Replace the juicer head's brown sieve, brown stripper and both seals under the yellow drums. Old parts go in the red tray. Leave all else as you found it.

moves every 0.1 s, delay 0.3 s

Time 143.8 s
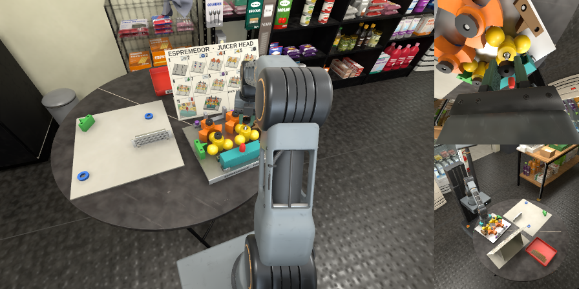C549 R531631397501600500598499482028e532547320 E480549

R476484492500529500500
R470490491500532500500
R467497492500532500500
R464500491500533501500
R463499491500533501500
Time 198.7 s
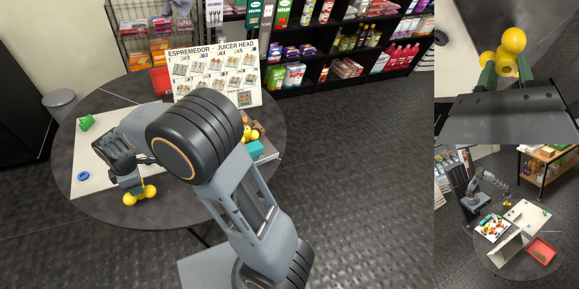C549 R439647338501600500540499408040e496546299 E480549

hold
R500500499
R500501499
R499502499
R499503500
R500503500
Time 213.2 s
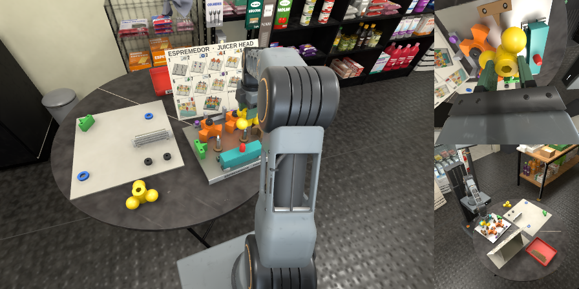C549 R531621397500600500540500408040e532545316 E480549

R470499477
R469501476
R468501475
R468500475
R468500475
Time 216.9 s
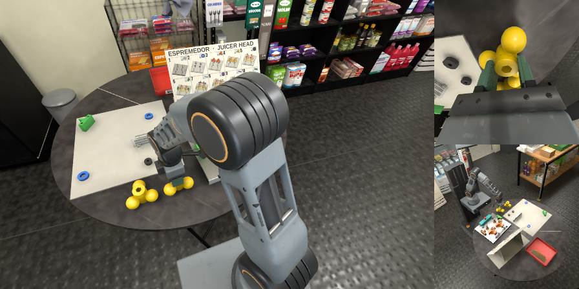C549 R469651349500600500540500408040e509541301 E480549

R500503500
hold
R500500500
hold
hold
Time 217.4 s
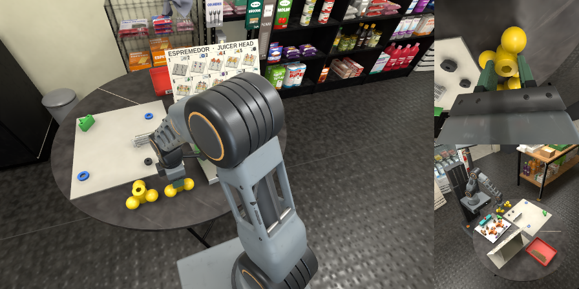C549 R469653349500600500540500408040e508542303 E480549

R500500500500500500516
hold
hold
hold
hold
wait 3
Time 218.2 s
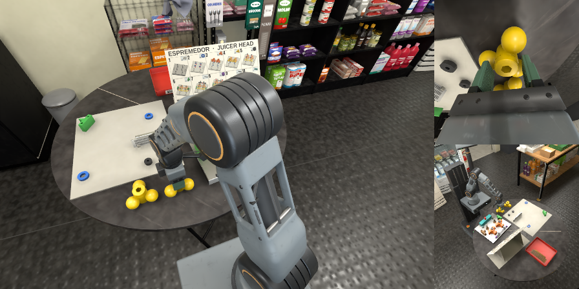C549 R469653349500600500540500408056e508542303 E480549

R500491500
R501481501
R503468502500500499500
R506460505501500498497
R511458509502499496500
R517460514503499493504
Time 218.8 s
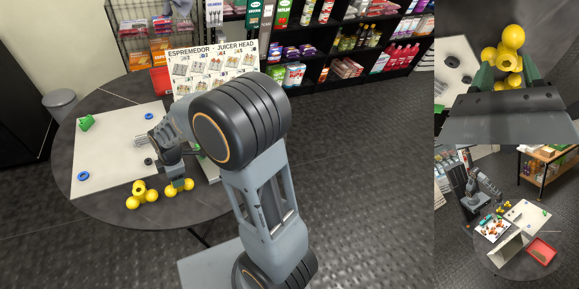C549 R469648349501600500540500408056e510541301 E480549

R522465518504499491500
R525470520504498490490
R530479524505498490500
R533488528505498491500
R535494531505498491500
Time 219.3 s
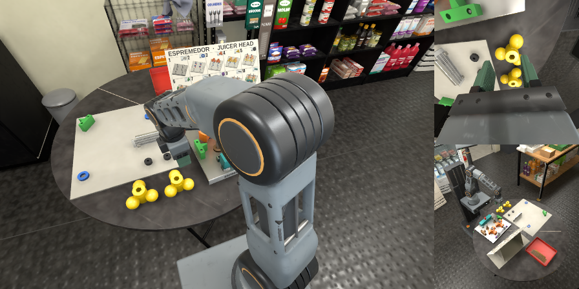C549 R477627355511599505542500409046e518537293 E480549

R536498532505498490500
R536501531505498490500
R536501531506497491500
R537501531506497491500
R538501531505497490500
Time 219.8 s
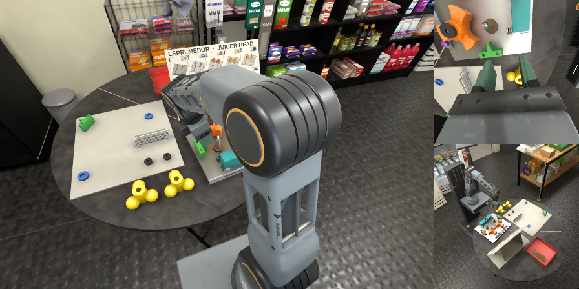C549 R495622370527595514545500411046e520537295 E480549

R539500531505498490500
R538499531506498491503
R537501530506497491500
R535506528505497491500
R529513523504498492500
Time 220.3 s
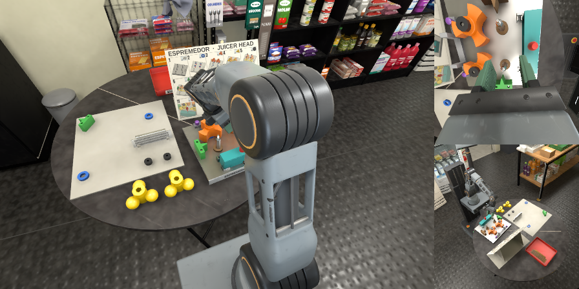C549 R516622386542588523549500413046e521539302 E480549

R523517518504498494503
R516517512503499496497
R511514507502499497500
R506510504
R504506502
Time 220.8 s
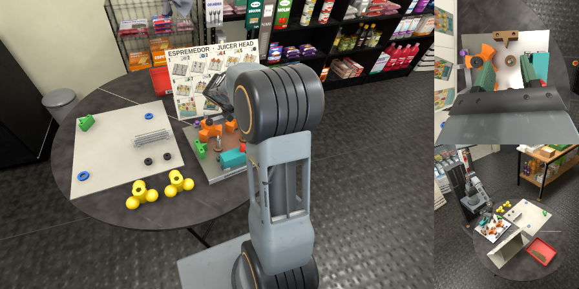C549 R531627398552580531552500415049e523542310 E480549

R502503501501500500500
hold
R500500500
hold
hold
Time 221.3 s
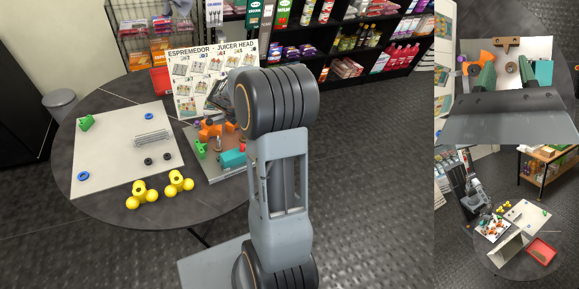C549 R534631400553578533553501415044e523544313 E480549

R500502500
R500506500
R500511499
R499514499
R499515499
R500514500
R501515500
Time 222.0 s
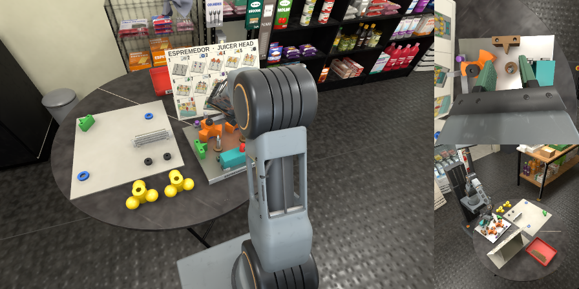C549 R534633400553578533553501415044e523544314 E480549

R501516500
R500515500
R500514500
R500513500
R500512500
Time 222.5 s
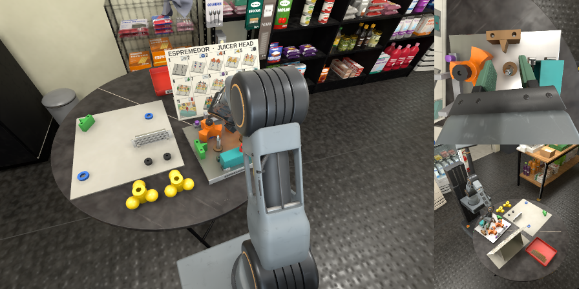C549 R534641400553578533553501415044e522547318 E480549

R500509500
R499506500
R499503499
R500502499
hold
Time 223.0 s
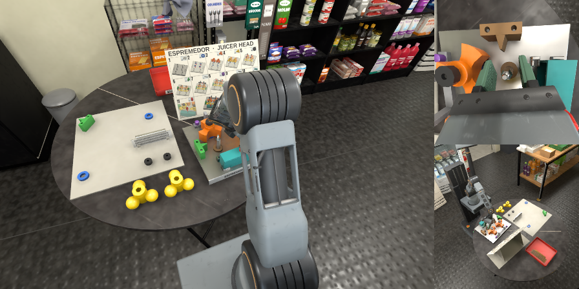C549 R534648400553578533553501415044e521550322 E480549

hold
hold
R500501500
hold
R500503500
R500504500
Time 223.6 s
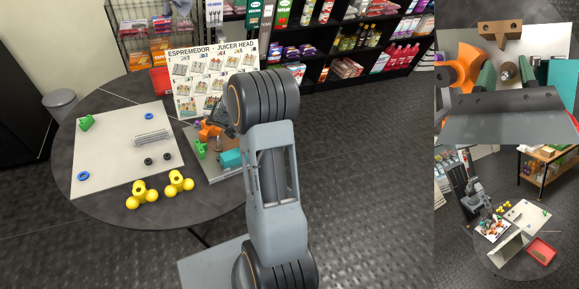C549 R534649400553578533553501415044e521550322 E480549

R500505500
R500505500
R500505500
R500505500
R500504500499500500500
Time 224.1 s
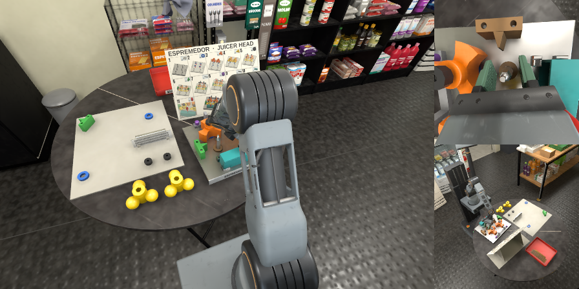C549 R534651400553578533553501415044e521551323 E480549

R500503500
hold
hold
hold
R500500500500500500460
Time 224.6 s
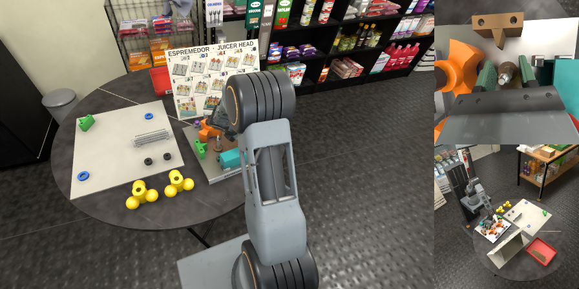C549 R534653400553578533553500415044e521552324 E480549

R500500500500500500460
R500500500500500500460
hold
hold
R500500500500500500490
R500500500500500500490
R500500500500500500490
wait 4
R500499500
R500497500
R500497501
R500497501
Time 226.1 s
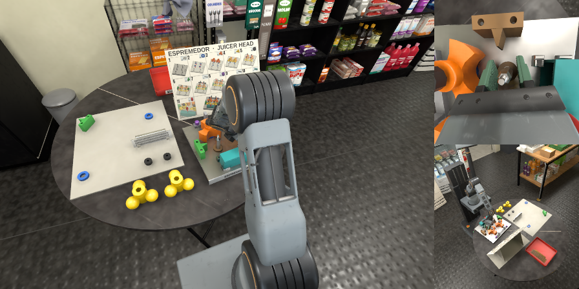C549 R534653400553578533553500415036e521552325 E480549

R500497500
R500497499
R500498500
hold
hold
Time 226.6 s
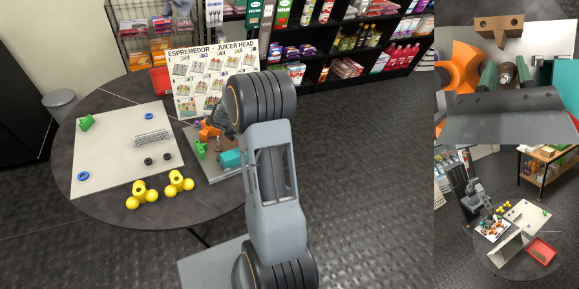C549 R534651400553578533553500415036e521551324 E480549

hold
R501497499
R501494499
R501490499
R500488500
R500487499
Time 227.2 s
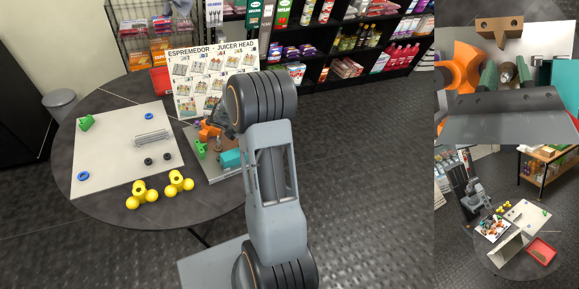C549 R534650400553578533553500415036e521551323 E480549

R500486499
R500486500
R500486501
R501486500
R501486499
